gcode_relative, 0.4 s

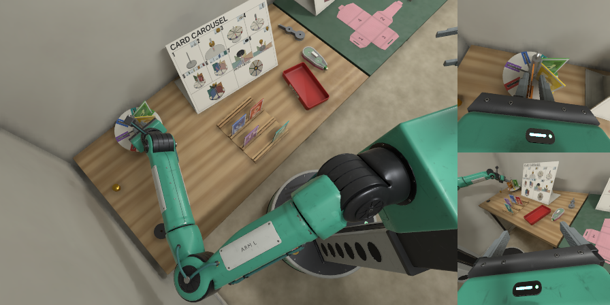R 400 -342 1037, 35 87 -35, 92 -39 -5, 110. L 515 699 894, 70 33 -64, 44 -90 1, 22. Base. Camera 45 526 1767, 31 -10 -95, -32 -95 0

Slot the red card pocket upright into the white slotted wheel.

T2 G91 G1 X-5.5 Y-20.2 Z36.6 A-0.1 B0.1 C-4.0 S22.3
